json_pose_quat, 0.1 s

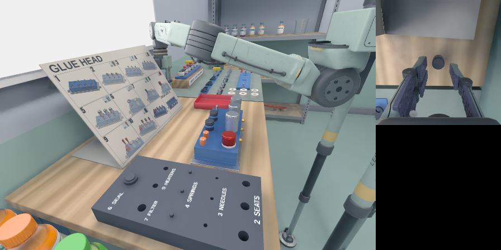R 819 -159 27, -1 10 -99, 100 1 0, 39. Base. Camera 434 593 277, 30 -82 -48, -95 -31 -6
{"arm": {"position": [0.819, -0.159, 0.027], "rotation": [0.037, -0.704, -0.709, -0.034], "gripper": 0.039}, "base": [0.000, 0.000, 0.000]}

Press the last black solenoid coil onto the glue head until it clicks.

{"arm": {"position": [0.822, -0.154, 0.016], "rotation": [0.034, -0.704, -0.708, -0.036]}}
